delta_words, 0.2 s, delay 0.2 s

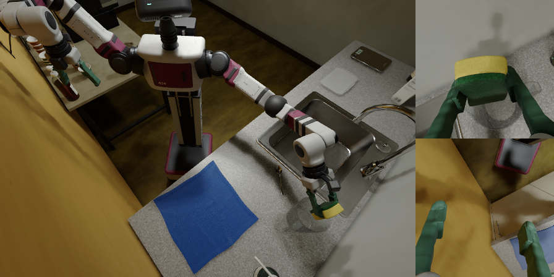R -450 510 545, 0 100 0, 100 0 -6, 100. L 380 649 139, 37 62 -70, -89 2 -45, 49. Camera 1791, 1 86 51, 100 -1 0

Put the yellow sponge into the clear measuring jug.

R down 3 L down 3 close 1
